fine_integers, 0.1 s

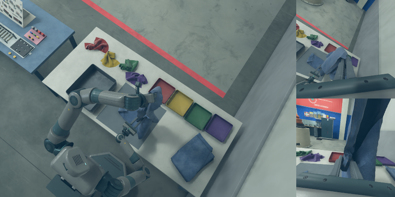R 640 -46 1049, 98 -9 -17, -9 -100 0, 28. L 642 -125 1728, 64 -12 -76, 45 -74 50, 6. Base. Camera 205 -327 2976, 30 16 -94, 59 -80 5
63985,-4563,104867,23555,-1072,19844,2796,64161,-12514,172809,25059,8884,8402,610,0,0,0

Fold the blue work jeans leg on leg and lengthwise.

63965,-4563,104887,23554,-1074,19847,2794,64091,-12502,172965,25036,8846,8455,449,-2,-17,-3
